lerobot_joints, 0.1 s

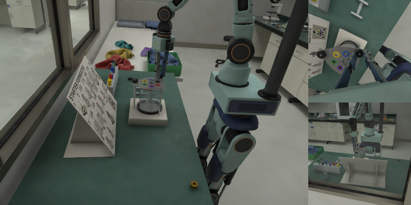R joints 19 9 0 132 0 40 30, 348 -112 207, 0 0 -100, -76 -66 0, 26. Torso joints 458. Base. Camera 451 933 642, -7 -86 -50, -100 4 8
{"j1.pos": 19.3, "j2.pos": 8.6, "j3.pos": -0.2, "j4.pos": 131.7, "j5.pos": 0.1, "j6.pos": 39.8, "j7.pos": 29.5, "grip.pos": 19, "t1.pos": 458.3, "forward.pos": 0.0, "left.pos": 0.0, "turn_left.pos": 0.0}

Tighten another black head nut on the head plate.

{"j1.pos": 16.3, "j2.pos": 8.6, "j3.pos": -3.6, "j4.pos": 131.7, "j5.pos": 1.0, "j6.pos": 39.8, "j7.pos": 54.9, "grip.pos": 0, "t1.pos": 458.3, "forward.pos": 0.0, "left.pos": 0.0, "turn_left.pos": 0.0}
